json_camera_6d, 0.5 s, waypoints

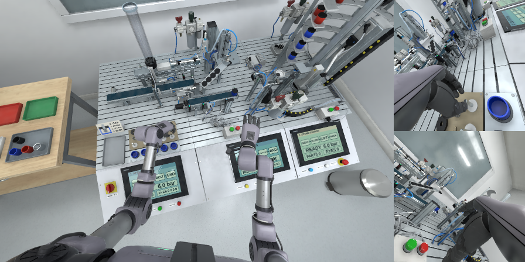R 255 -18 731, 27 -21 94, 11 -96 -24, 96, tips 15 -12 123, 26 105 124, 5 106 125, -16 106 122, -40 102 103. L -166 16 867, 2 34 94, -67 70 -24, 18, tips 15 -31 124, 22 -64 125, 5 -64 125, -11 -40 66, -27 -37 59. Base. Camera 886, 0 -36 -93
{"right": {"position": [0.255, -0.018, 0.731], "rotation": [-0.957, -0.166, 0.239, 0.107, -0.965, -0.241], "gripper": 0.096, "thumb": [0.015, -0.012, 0.123], "index": [0.026, 0.105, 0.124], "middle": [0.005, 0.106, 0.125], "ring": [-0.016, 0.106, 0.122], "little": [-0.040, 0.102, 0.103]}, "left": {"position": [-0.166, 0.016, 0.867], "rotation": [0.744, 0.623, -0.242, -0.668, 0.703, -0.244], "gripper": 0.018, "thumb": [0.015, -0.031, 0.124], "index": [0.022, -0.064, 0.125], "middle": [0.005, -0.064, 0.125], "ring": [-0.011, -0.040, 0.066], "little": [-0.027, -0.037, 0.059]}, "base": [0.000, 0.000, 0.000]}

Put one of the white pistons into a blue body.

{"right": {"position": [0.255, -0.017, 0.731], "rotation": [-0.957, -0.166, 0.239, 0.107, -0.965, -0.241], "gripper": 0.096, "thumb": [0.015, -0.012, 0.123], "index": [0.026, 0.105, 0.124], "middle": [0.005, 0.106, 0.125], "ring": [-0.016, 0.106, 0.122], "little": [-0.040, 0.102, 0.103]}, "left": {"position": [-0.166, 0.023, 0.885], "rotation": [0.744, 0.623, -0.243, -0.668, 0.703, -0.244], "gripper": 0.019, "thumb": [0.015, -0.031, 0.125], "index": [0.022, -0.064, 0.125], "middle": [0.005, -0.064, 0.125], "ring": [-0.011, -0.040, 0.066], "little": [-0.027, -0.038, 0.059]}, "base": [0.000, 0.000, 0.000]}
